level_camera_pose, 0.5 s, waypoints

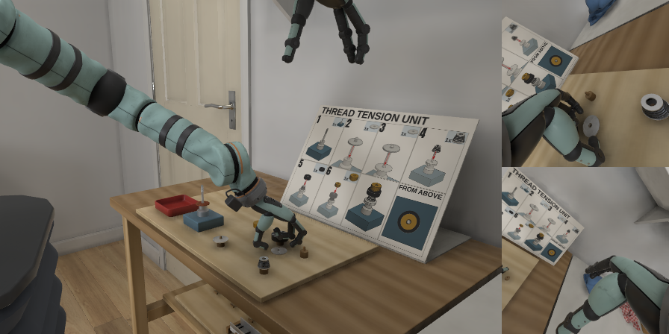R 94 -15 541, 0 100 0, 94 0 35, 81, tips 13 -10 103, 18 89 104, 3 89 105. L 53 350 724, 0 100 0, -99 0 -16, 27, tips 13 -12 91, 13 -67 91, 5 -37 62. Base. Camera 367, 0 24 97, 100 1 0
R524496385500600500594500535081t500500500i500500500m500500500 L513588431500600500401500484027t500500500i500500500m500500500 B500500500

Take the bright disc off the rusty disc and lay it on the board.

L513590431500600500401500484027m500500501
